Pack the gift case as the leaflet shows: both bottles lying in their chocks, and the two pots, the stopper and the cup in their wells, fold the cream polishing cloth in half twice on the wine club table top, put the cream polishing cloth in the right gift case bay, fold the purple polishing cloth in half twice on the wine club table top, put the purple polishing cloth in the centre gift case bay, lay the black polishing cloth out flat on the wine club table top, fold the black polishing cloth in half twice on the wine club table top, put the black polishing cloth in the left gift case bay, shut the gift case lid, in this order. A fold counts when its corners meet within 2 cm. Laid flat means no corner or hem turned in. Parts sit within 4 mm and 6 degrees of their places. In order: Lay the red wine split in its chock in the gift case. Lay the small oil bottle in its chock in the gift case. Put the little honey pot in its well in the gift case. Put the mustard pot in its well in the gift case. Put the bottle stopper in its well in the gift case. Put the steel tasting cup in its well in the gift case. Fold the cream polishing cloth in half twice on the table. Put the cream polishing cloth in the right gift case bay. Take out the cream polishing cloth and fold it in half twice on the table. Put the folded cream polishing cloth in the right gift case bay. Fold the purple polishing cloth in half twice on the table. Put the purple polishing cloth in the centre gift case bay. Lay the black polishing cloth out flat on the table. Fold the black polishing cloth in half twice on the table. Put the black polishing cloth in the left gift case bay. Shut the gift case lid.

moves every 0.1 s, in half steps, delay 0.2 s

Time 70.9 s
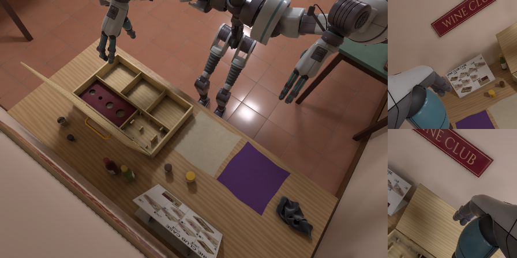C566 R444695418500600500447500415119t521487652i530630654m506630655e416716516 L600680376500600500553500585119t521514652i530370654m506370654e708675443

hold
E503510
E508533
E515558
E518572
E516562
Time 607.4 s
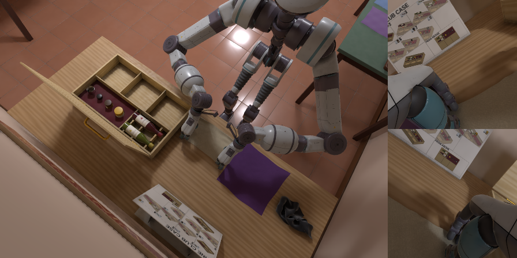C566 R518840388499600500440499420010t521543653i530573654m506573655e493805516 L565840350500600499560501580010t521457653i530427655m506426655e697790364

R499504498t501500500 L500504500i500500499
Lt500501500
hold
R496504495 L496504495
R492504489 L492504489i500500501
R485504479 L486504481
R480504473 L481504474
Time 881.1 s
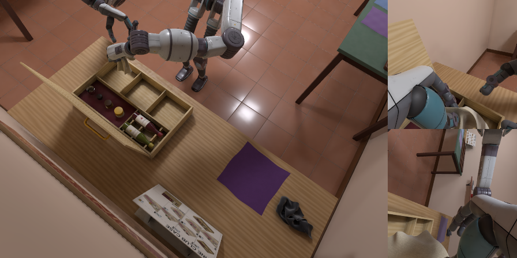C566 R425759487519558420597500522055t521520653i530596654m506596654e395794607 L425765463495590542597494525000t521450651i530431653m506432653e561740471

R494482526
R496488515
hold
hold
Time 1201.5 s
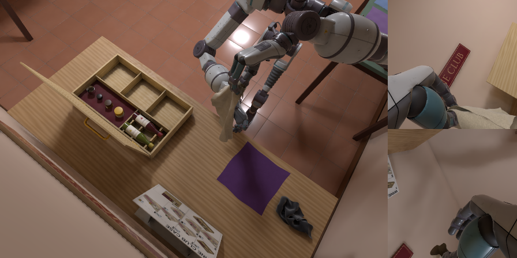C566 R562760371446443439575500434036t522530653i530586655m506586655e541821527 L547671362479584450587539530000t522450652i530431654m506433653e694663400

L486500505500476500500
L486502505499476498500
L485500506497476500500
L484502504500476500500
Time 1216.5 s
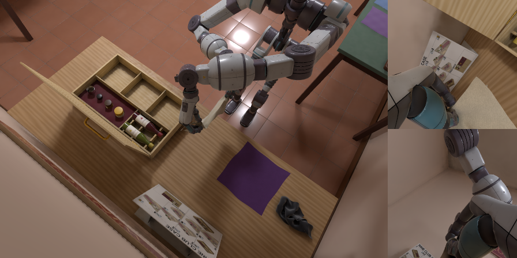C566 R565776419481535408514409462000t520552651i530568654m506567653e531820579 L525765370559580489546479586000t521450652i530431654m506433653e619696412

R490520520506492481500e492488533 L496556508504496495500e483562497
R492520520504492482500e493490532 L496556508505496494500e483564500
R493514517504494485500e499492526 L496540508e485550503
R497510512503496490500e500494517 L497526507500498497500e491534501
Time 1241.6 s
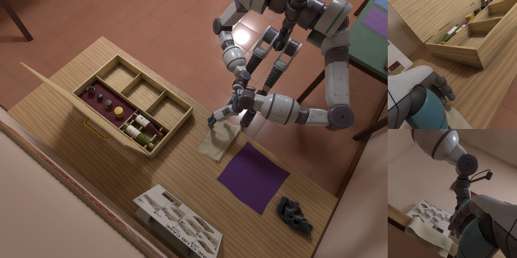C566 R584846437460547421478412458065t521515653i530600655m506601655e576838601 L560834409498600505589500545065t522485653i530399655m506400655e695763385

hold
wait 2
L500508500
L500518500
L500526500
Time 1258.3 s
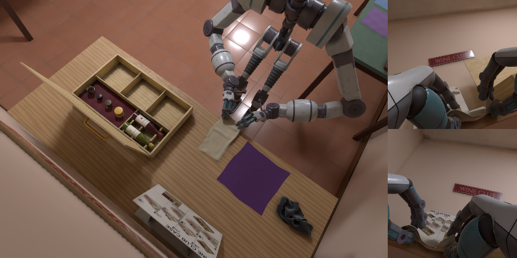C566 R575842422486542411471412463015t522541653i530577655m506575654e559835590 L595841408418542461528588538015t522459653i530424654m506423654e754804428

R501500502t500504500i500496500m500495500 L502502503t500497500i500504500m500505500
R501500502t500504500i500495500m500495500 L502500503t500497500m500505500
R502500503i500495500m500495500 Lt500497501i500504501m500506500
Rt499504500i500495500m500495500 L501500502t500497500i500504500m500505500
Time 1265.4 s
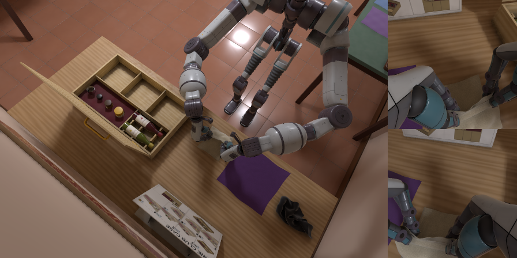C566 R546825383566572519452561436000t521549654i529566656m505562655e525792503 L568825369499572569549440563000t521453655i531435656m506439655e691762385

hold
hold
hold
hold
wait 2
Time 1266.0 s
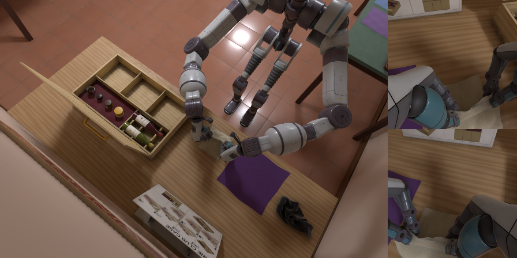C566 R546825383566572519452560436000t521549654i529566656m505562655e525792503 L568825369499572569548440563000t521453655i531435656m506439655e691762385

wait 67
R492508496503502498500 L495506494503500498500
R487514492506502495500 L489512488505500496500
R479520485508500494500 L481520484507500493500e457500502
R476522480510500493500 L477524482510500490500e444500504
R476524480511502492500 L476524480510500490500e436502507
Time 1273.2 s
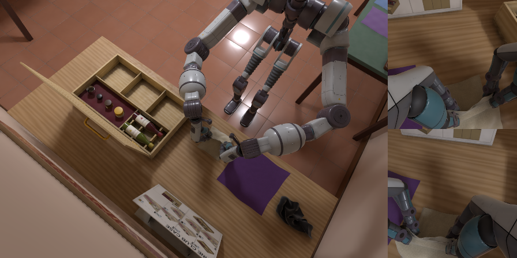C566 R545826382568571520453563438000t521549654i529566656m505562655e526791501 L567826368500571571548438562000t521453655i531435656m506439655e688762385

R477524482511502492500 L476522480510500490500
R481520484510502493500 L480522482509500491500
R482520486508500494500 L482520486507500493500
R485516486505500496500 L485516486506500495500
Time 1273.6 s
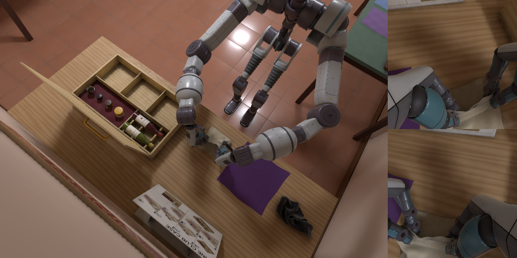C566 R540830378572565525457570443000t521549654i529566656m505562655e529788494 L562830364504565576543430557000t521453655i531435656m506439655e675763386

R488514487506500498500 L487514485505500496500
R489514488506500498500 L491516484504500495500
R489512488503500498500 L491512487502500496500
R491510491503500498500 L493508490503500498500
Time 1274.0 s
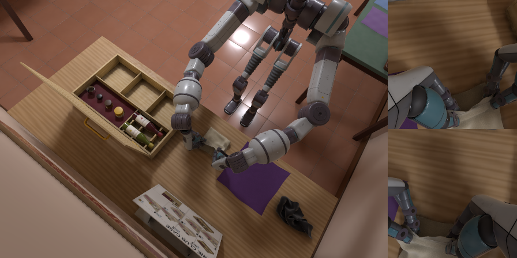C566 R538834376575560528460575447000t521549654i529566656m505562655e532784487 L559834361506560579540426553000t521453655i531435656m506439655e665764389

R494506495 L496506495
R495500496 L499502498
L500500500499500498500
hold
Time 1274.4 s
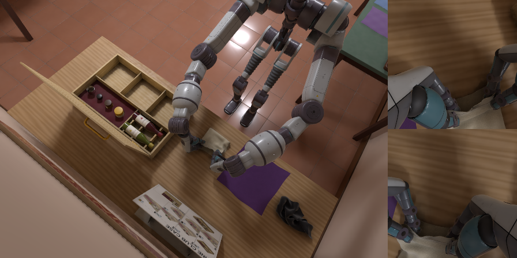C566 R536835374576558530462577449000t521549654i529566656m505562655e534780482 L557836359507558581539423551000t521453655i531435656m506439655e658764391

hold
hold
hold
L502500499
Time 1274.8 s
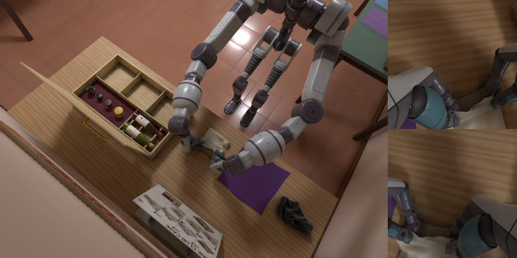C566 R536835374576558530461577449000t521549654i529566656m505562655e535780482 L557836359508558581538423552000t521453655i531435656m506439655e658764391

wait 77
R499502496t502519493i500486494m501494497 L499500496t502478493i499513495m500506497
R500502493t502524491i499482493m501493496 L500500493t503473490i498517493m500507495
R501498494t501517494i499488495m501497498 L501498494t502480493i499511495m500503497
R502494499t500509497i499493497m501500499 L503496500t501488496i499507497m500500498
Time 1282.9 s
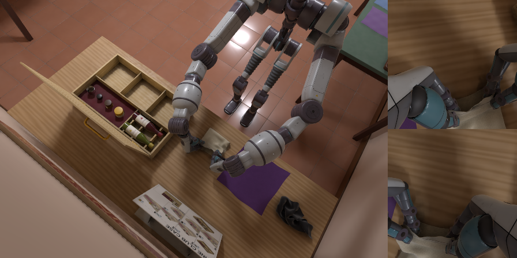C566 R536836373576558530461577449000t522549654i530566656m505562655e535780482 L557836359508559581538423552000t521453655i531435656m506439655e658764391

R500492503t500499499i501502499m501506500 L504494502t501499499i500498499m500494500
R500492503t500494500i501506499m500510500 L503492500t501504499i499494499m500491500
R498494497t500489499i500510498m500514499 L499494496t501509499i499491498m501487500
R493496490t500489500i500512498m500511500 L493496490t501511499i500489498m501489500
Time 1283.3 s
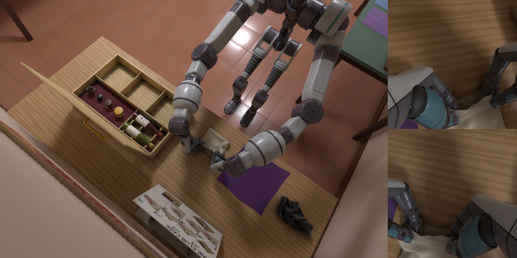C566 R536834373576558530461577449000t521549653i530568655m506565654e535780481 L558835358508559581538423552000t521451654i530432655m505435654e658764391

R491498484t500494500i500506500m500505500 L488496487t500507500i500494500m500494500
R487498482i500501501 L486496483i500498501
R486496481t500501500 L483496483i500501501
R486494481 L484494482t500499500
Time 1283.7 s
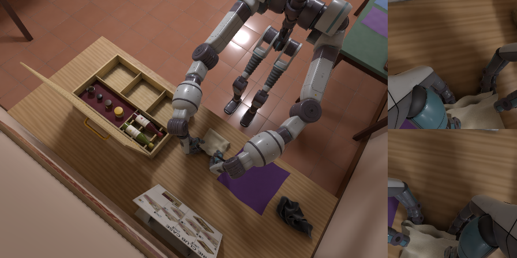C566 R534834371576558530462577449019t521539653i530578654m506577654e536777479 L556834356508558581538423552018t522461653i530422654m506423654e655763392

R486494481i500499500 L486494481
R486490481 L489492481
R487486482 L487488482
R487480485 L487482485
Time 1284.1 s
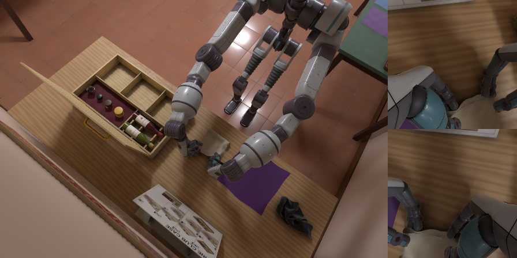C566 R531833367576558530462577449016t521540653i530576655m506577654e540770472 L553833352508558581538423551017t522461653i530423654m506423654e646761394

R490474490 L487474489
R494468492 L492470496
R498466497 L496464498
R499464498 L499464498
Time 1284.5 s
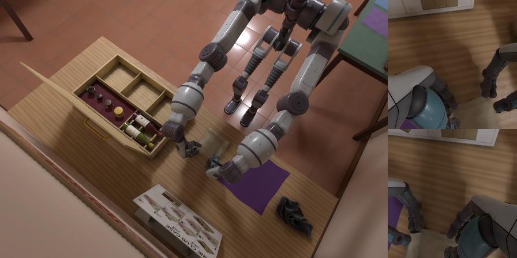C566 R529828364576558530462577449016t521540653i530576655m506577654e544761465 L551829350508558581538423552017t522460653i530423654m506423654e638757398

R498478501 L499476498
R500492500
L500500500
hold
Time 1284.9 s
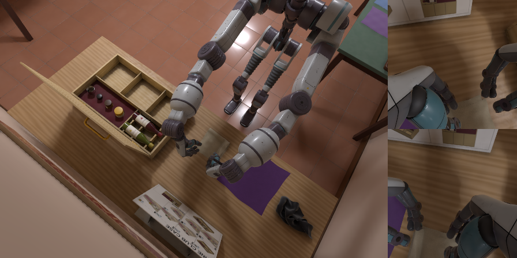C566 R529823364575558530461576449016t521540653i530576655m506576654e542760467 L550823349508559581538424552017t522460653i530424654m506423654e639754396

R500498500t500499500i500501500
R497494507498500501500 L500500503498508504500
R494492516495500504500t500498500m500501500 L496502508494514509500t500501500i500499500m500499500
R490490524494502505500i500501500e447550560 L494502512491522511500e526502489
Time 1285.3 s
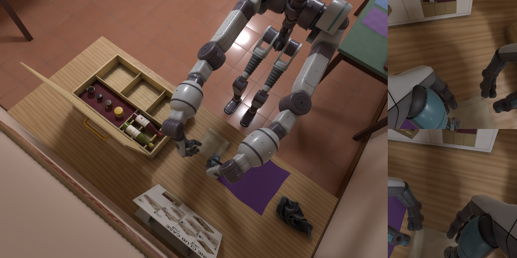C566 R529822364576558530461577449017t521540653i530577655m506577654e542760467 L550823349508559581539424552017t522460653i530423654m506423654e639754396

R488486528492502506500t500498500i500502500m500502500 L491502514488526514500e526502489
R489482530492500506500 L489500513487528517500t500501500e523502491
R488484531491500504500t500498500i500502500m500502500 L492504513490528517500t500501500i500499500m500499500e521508492
R488486531491500504500 L491502514490528517500e521508492
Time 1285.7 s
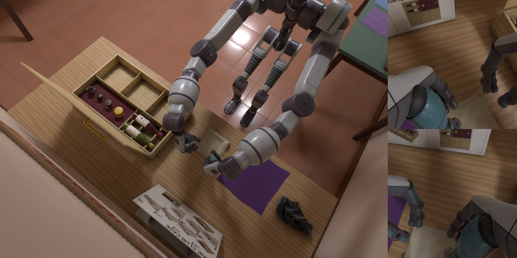C566 R527820368573563526457572445020t521538653i530578655m506578654e533769477 L549823351515565574553431550019t522461653i530423654m506423654e643755394

R488484531492500506500t500498500i500502500m500502500 L491502514489528515500t500502500i500498500m500498500
R487480529492500506500 L489500513487528517500i500499500
R487484529492500506500t500498500i500502500m500502500 L492502516487528517500i500499500
R487486529491500504500 L492502516489528515500i500499500
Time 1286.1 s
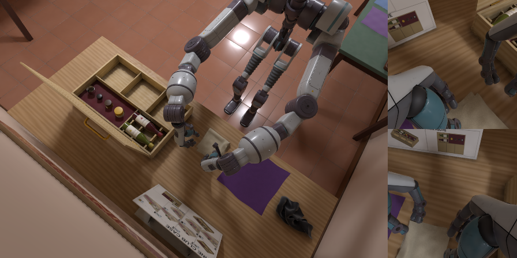C566 R525817375569569522454566441024t521536653i530580655m506580654e525775489 L548824354522573565570442542021t521463653i530421654m506421654e647756393

R488484528489498505500i500502500m500502500 L492502513489528515500t500501500m500499500
R488486528492498506500t501499500 L492504513490528517500i500499500
R488484528492500506500t501498500i500502500m500502500 L493506517490528517500i500499500m500499500
R491484526492500506500 L492504516492526516500
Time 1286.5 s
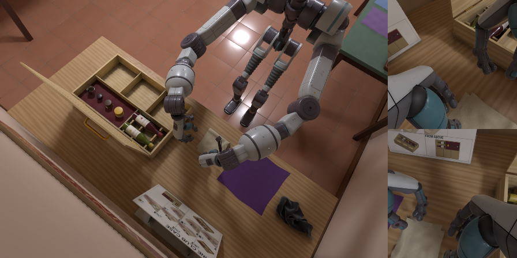C566 R522814380566573517451559436028t521534653i530582655m506582654e520780498 L546825356525581553583454531023t521464653i530420654m506420654e651758392

R494488526492500506500t500498500m500502500 L495506514495526514500
R496490525492500506500 L494508512498526514500
R500494524491500504500t500499500i500501500 L494512512499524513500
R502496523491500504500m500501500 L493512510501524512500
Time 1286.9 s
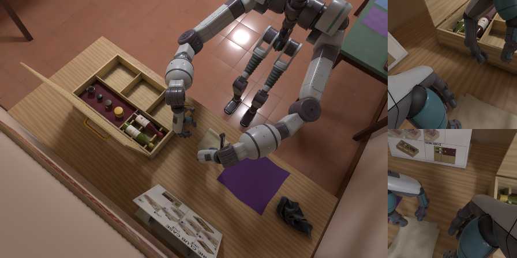C566 R520811386562577513448553433031t522532653i530584655m506584654e516782507 L545826359526586543592465516025t521464653i530419654m506419654e653761392

R502492523492500506500t500499500i500502500m500501500 L494510509501524512500t500501500m500499500
R500494524492500506500i500501500 L494512512501524512500e483504507
R499492523492500506500t500498500i500501500m500501500 L494512512501524512500
R500494524492500506500 L493510510501526512500
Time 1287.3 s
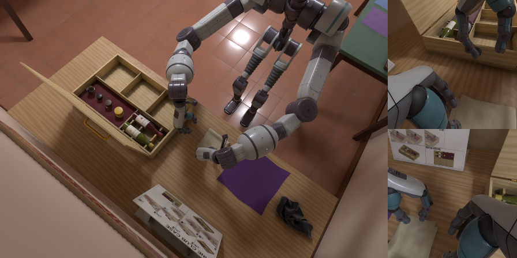C566 R520810390559581508446546430033t521531653i530585655m506585654e513785515 L543829361525589539596473499025t521464653i530419654m505419654e651763393

R503494525492500506500i500501500m500501500 L493512510501526512500
R503494525492500506500m500501500 L492512513501524512500
R500494524492498506500t500499500i500502500m500502500 L494512512501524512500i500499500
R500494524492498506500m500501500 L495512511501524512500
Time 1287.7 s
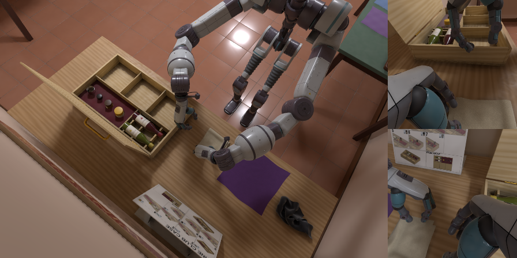C566 R520809395555584502444539427036t521530653i530586655m506586654e511788523 L542831363524591535597482481026t521465653i530419654m505419654e647765395

R500492524492500506500t500498500m500501500e488502538 L494510512501524512500
R502494523492500506500 L495510511498524511500
R500494524492500506500 L494510512500524510500
R501496519492500503500 L496508508501520509500
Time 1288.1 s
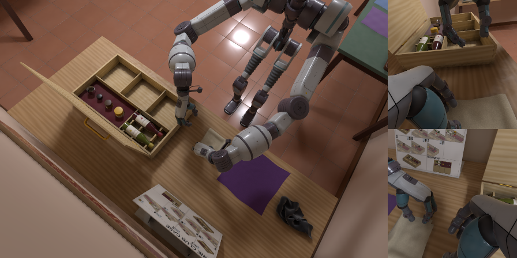C566 R520807400551586498442532425038t521529653i530588655m505587654e509789530 L541833365521592531593490465026t521465653i530419655m505419654e643766398

R499498513494500502500 L496504505502514506500
L498502501500506503500
L500500500
hold
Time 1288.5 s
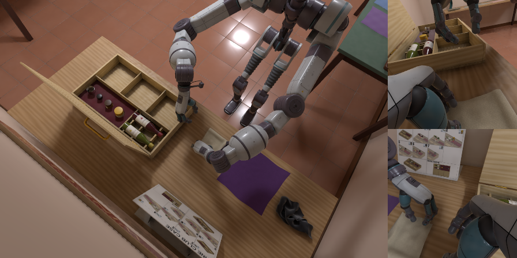C566 R520807403548587493442526423039t521528653i530588655m505588654e508790537 L539835367520594529588496453026t521465653i530418655m505418654e638767401

hold
R501500502 L498502501
L498506501
L497512500
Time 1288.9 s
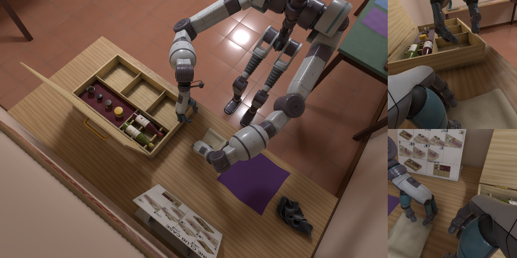C566 R520807403548587493442526423039t521528653i530588655m505588654e508790537 L540835367520594529588496453026t521465653i530418655m505418654e638767401

L499514498
L498512501
L498508501
L500506500
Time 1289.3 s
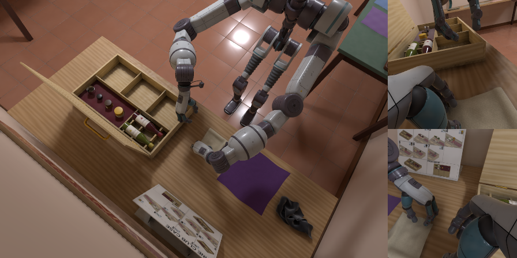C566 R520807403548587493442526423039t521528653i530588655m505588654e508790537 L539837366520594529588496454026t521465653i530418655m505418654e636767402

hold
L501502502
L501502502
hold
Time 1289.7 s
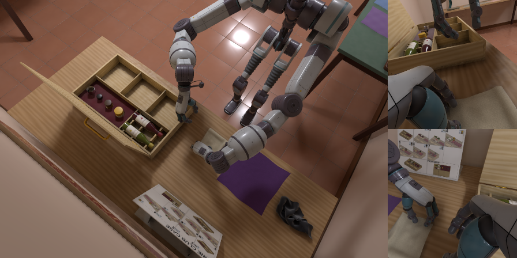C566 R520807403548587493442526423039t521528653i530588655m505588654e508790537 L539838367520594529588496453026t521465653i530418655m505418654e636767402

L500502500
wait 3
L500502500
hold
L501504502
hold
L501502502m501499501
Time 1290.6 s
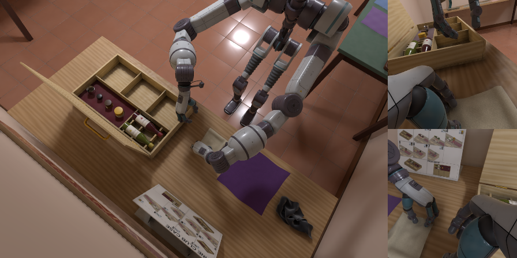C566 R520807403548587493442526423039t521528653i530588655m505588654e508790537 L539838367520594529588496453026t521465653i530418655m506419654e636768402

L501502504
L500502507
L499500508m500498501
L500500507
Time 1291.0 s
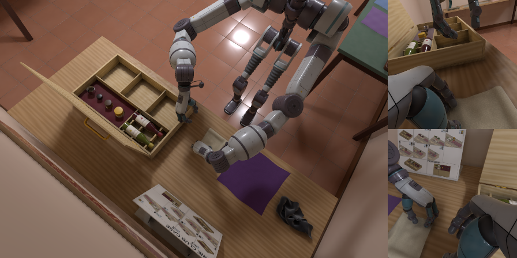C566 R520807403548587493442526423039t521528653i530588655m505588654e508790537 L539839367520594529588496454026t521465653i530418655m506420654e637768402

L500500507
L500500507m499498501
L500500507
hold
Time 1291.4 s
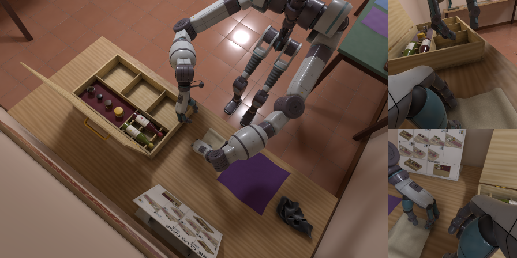C566 R520807403548587493442526423039t521528653i530588655m505588654e508790537 L539838369520594529588496454026t521465653i530418655m506419654e639769401

L500502503
Lm500498500
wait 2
L501502502501500502500
L501502502504498505500m500498501
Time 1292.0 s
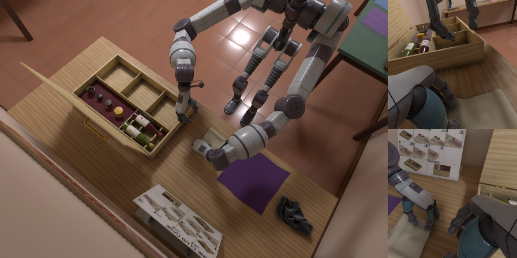C566 R520807403548587493442526423039t521528653i530588655m505588654e508790537 L539838370520594529588496454026t521465653i530418655m506419654e640770401

L503504500503498508500
L503504500504496509500
L504504499504496509500
L503504498506496508500
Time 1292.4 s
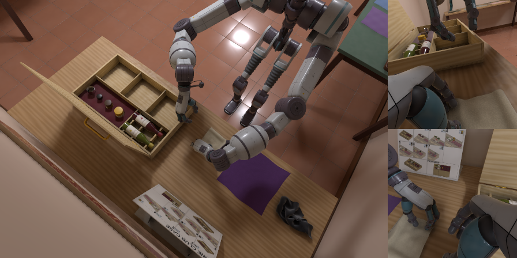C566 R520807403548587493442526423039t521528653i530588655m505588654e508790537 L539839370517594530589499454026t521465653i530418655m506418654e642771400

L502506499506496508500
L502506499506496508500
L503504500503498508500
Lm500498501
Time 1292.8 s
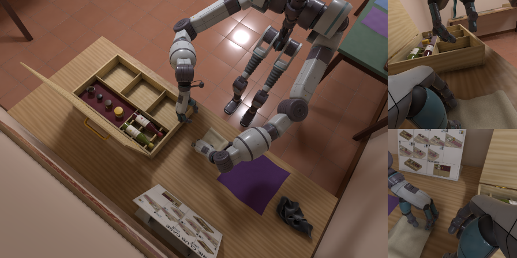C566 R520807403548587493442526423039t521528653i530588655m505588654e508790537 L540839370510594534590506457027t521465653i530418655m506418654e646774400

hold
Lt500501501
hold
Lt500502501m500499501
L500504500
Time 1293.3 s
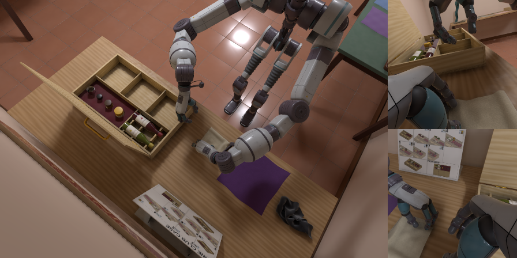C566 R520807403548587493442526423039t521528653i530588655m505588654e508790537 L540839370506594535590509458026t521465653i530418655m506418655e648776399

Lt501502500
Lm500501500
hold
Lt500502500
hold
L502504499502498503500
L502504499504498505500t500503500i500498500m500499500
L503504498502502503500m500498500
L503506498500506500500t500505501i500497500m500497500
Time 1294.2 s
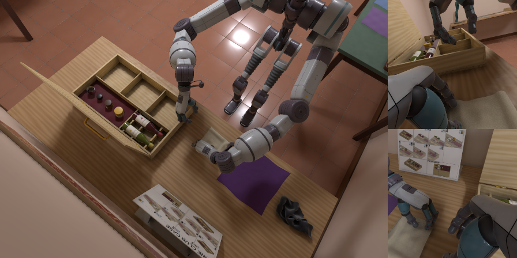C566 R520807403548587493442526423039t521528653i530588655m505588654e508790537 L540839370505593535590510458028t522466653i530418655m506418655e648776399

L503504498499510498500t499507501
L504504495499510498500t499508501i500498500m500498500
L504506495500510497500t498510501i500497500m500497500
R499500498 L504506495500508497500
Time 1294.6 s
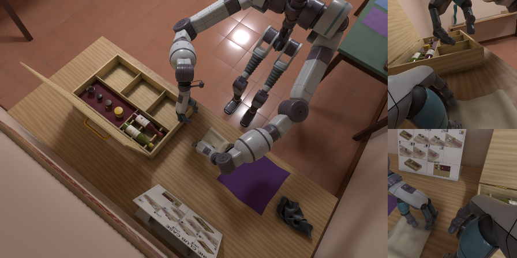C566 R520807403548587493442526423039t521528653i530588655m505588654e508790537 L540839370506593536589512455031t523466653i530416655m506416655e646775400

L503506498499506498500t497508500
Lt497507500
hold
hold
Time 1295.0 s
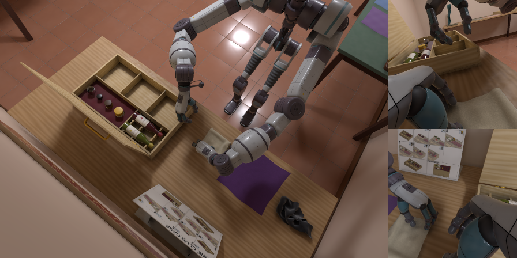C566 R520806403548587493442526423039t521528653i530588655m505588654e508790537 L541839369509593535586510450038t523471653i530413655m506413655e641773401

Lt497504501
Lt498501500i500501500m500502499
L500500500t499495500i500504500m500503499
L502498499t499491499i500506499m500504499
L500496497501500502500m500503499
L503488498i500503499m500503500
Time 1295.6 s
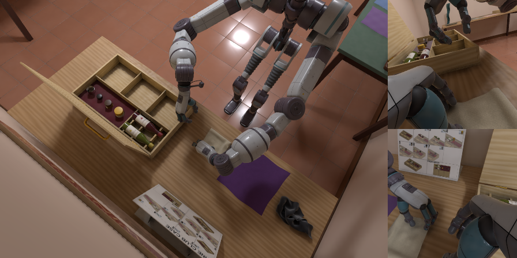C566 R520806403548587493442526423039t521528653i530588655m505588654e508790537 L541839369510593534586510450038t522472653i530414655m506414654e641773401

L506478495t500499500i500501500
L512472486t500506501i500494501m500496501
L516474478t500507501i500494501
L518478477
